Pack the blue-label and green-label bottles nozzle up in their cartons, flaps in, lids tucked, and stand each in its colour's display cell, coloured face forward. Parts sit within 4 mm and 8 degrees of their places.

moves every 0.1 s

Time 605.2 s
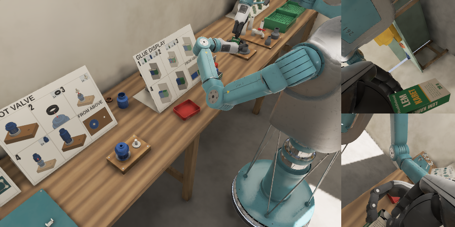C546 R583651528493600499449496414000t516538624i516557624m506543574e665612546 L582660528549514586413500549035t516479624i521430625m504429625e552670434

Rt500507498i501493498m500500497
Rt501510497i502491497
Rt499496501i499503501m500500502
R500500500501500499500t500492502i499506502m500500502
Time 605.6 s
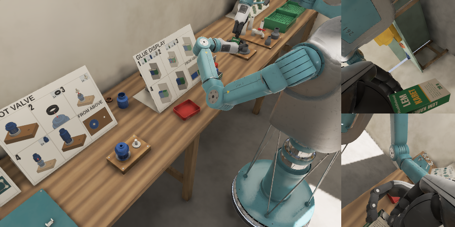C546 R583651528493600499449496414000t516541623i517554624m506543572e665612546 L582660528549514586413500549035t516479624i521430625m504429625e552670434

R498501500504500495500m500500502
R497501499507500492500t500496501
R497500499505500494500
R499500500502500498500
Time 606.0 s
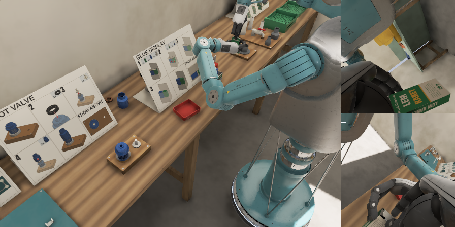C546 R582651528502600506450506414002t515534625i516559626m506543574e660609544 L582660528549514586413500549035t516479624i521430625m504429625e552670434

hold
hold
hold
R500501499
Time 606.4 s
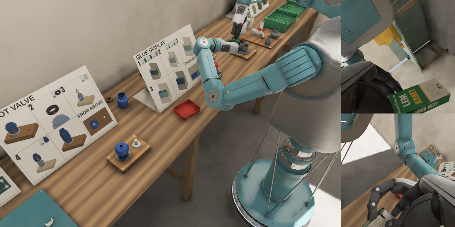C546 R582651529502600506450506414002t515534625i516559626m506543574e660609544 L582660528549514586413500549035t516479624i521430625m504429625e552670434

R499502498499500501500
R499502498498500501500
R498501498498500501500
R498501498
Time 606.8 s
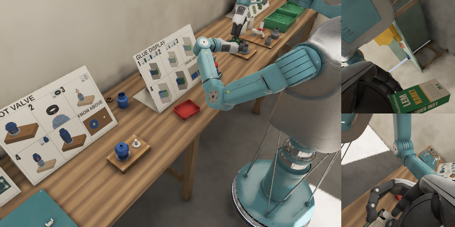C546 R581652528500600504450504414002t515534625i516559626m506543574e660610544 L582660528549514586413500549035t516479624i521430625m504429625e552670434

R498501497 Lt500487497
R499501498
R499502499
hold
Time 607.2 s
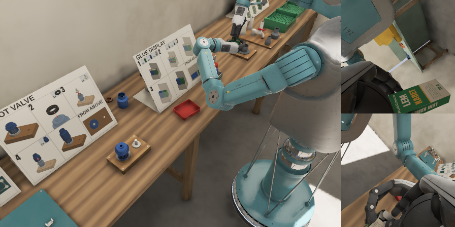C546 R581652527500600504450504414002t515534625i516559626m506543574e660610544 L582661528549514586413500549035t515479624i521430625m504429624e552670434

Rt500500499
R500501501
hold
Rt499500500
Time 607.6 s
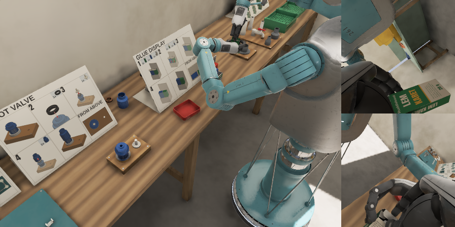C546 R581652527500600504450504414002t516534624i516559626m506543574e660610544 L582661528549514586413500549035t515479624i521430625m504429624e552670434

hold
Rt499501500i500497500
R501501499501499500500t500504500i501495500
R502502498503499499500i501494500
